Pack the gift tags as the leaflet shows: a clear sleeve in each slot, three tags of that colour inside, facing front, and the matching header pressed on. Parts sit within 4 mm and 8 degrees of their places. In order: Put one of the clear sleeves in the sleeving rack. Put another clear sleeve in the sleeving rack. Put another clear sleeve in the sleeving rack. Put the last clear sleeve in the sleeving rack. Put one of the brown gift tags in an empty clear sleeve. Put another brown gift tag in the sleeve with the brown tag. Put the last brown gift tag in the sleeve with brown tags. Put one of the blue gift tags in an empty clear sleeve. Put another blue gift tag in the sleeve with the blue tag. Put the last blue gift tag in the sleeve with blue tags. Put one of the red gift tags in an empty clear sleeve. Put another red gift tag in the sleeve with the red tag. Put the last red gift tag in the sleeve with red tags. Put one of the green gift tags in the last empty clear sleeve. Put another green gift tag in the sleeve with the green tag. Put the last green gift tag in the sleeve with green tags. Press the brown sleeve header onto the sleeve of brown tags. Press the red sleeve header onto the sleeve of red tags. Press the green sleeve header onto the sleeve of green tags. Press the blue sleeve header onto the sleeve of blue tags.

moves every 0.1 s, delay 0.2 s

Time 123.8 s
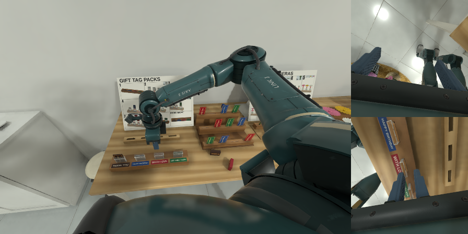C542 R480602322500600500491500600019e553525336 L378578255500600501588499548110e373536181 E472542

R553501512e554502484
R553501511
R554501511
R553502511
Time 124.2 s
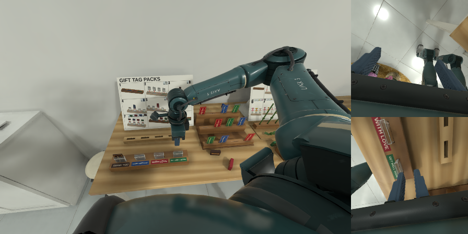C542 R504603328501600501491500600019e575526331 L378578255500600501588499548110e373536181 E472542

R552501512501500500500
R552501512
R552501513
R551501514
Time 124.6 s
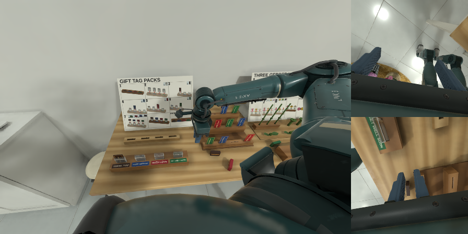C542 R527605333500600501491499600019e598531318 L378579255500600501588499548110e373536180 E472542

R550501514
R547501513501499499500e523515465
R535502509
R520503505
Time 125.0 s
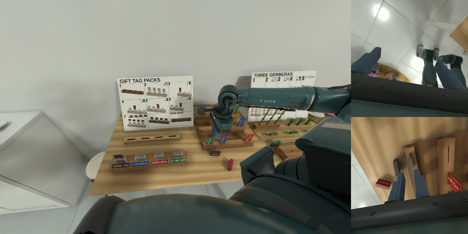C542 R548605338500600501491499600019e613536302 L378579255500600501588499548110e373536180 E472542

R511504503
R509505502
R506503501
R503501501
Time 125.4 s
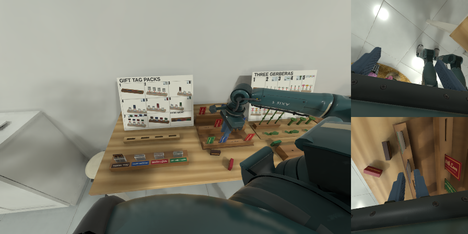C542 R559605341501600502490498599019e617539294 L378578255500600501588499548110e373536181 E472542

hold
hold
R500505499
R501510498
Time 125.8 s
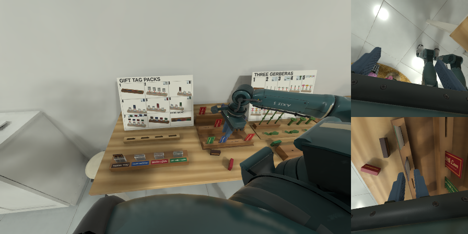C542 R561606341501600502490498599019e618539293 L378578255500600501588499548110e373536181 E472542

R501513498
R500511498
R500507498
hold
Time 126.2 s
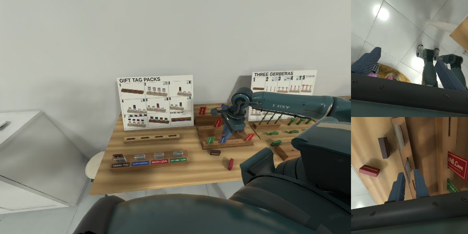C542 R561609341501600502490498600019e617539293 L378578255500600501588499548110e373536181 E472542

hold
hold
R500500500500500500481
hold
hold
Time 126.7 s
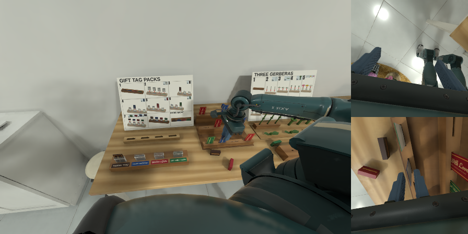C542 R561611340501600502490498600019e617539293 L378578255500600501588499548110e373536181 E472542

hold
hold
R500500500
hold
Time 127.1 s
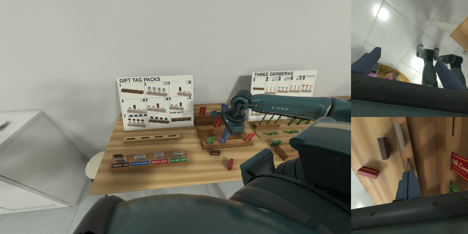C542 R561611340501600502490498600000e617539293 L378578255500600501588499548110e373536181 E472542

hold
R499494500
R499489500
R500487500
R501486499
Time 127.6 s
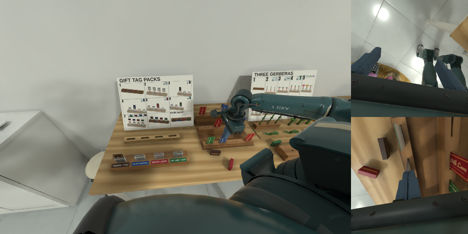C542 R561610340501600502490498600000e617539293 L378578255500600501588499548110e373536181 E472542

R498477498
R494468496
R492464495e499502500
R489466494e498501504
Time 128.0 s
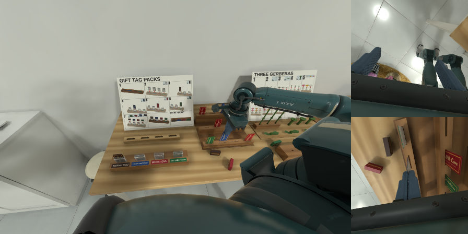C542 R561603340501600502490498600000e618539292 L378578255500600501588499548110e373536181 E472542

R473478491
R456492489499500500500
R446500488
R444500488e467476544
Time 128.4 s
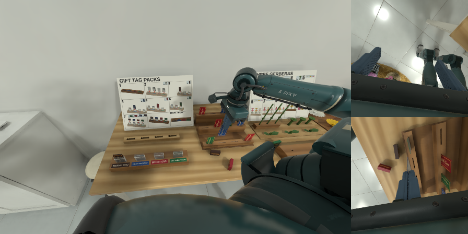C542 R552590337501600502490498599000e617538295 L378578255500600501588499548110e373536181 E472542

R444499488e460475544
R445498488e455476541
R444499488499501501500
R444499488
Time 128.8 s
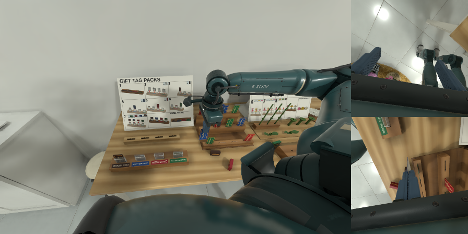C542 R528590332502600501490499600000e603529313 L378578255500600501588500548110e373536181 E472542

R445500488
R447500488e445488523
R447500488e443489518
R446500489499500500500e443492514
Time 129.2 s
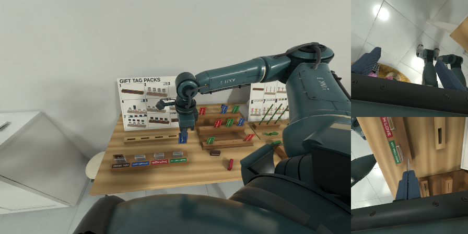C542 R505590326501600500491500600000e582522328 L378579255500600501588500548110e373536181 E472542

R446501488e442496511
R445501486e443498506
R446500487e445500502
R449500489e450502498
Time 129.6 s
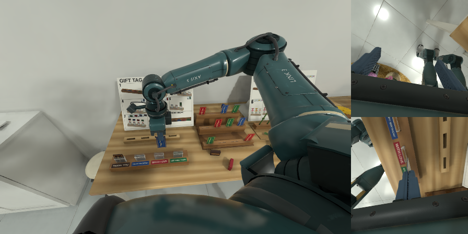C542 R483590321502600499491501600000e557519334 L378578255500600501588499548110e373536181 E472542

R463502494e465502497
R479507497500500501500
R488508498
R491508499
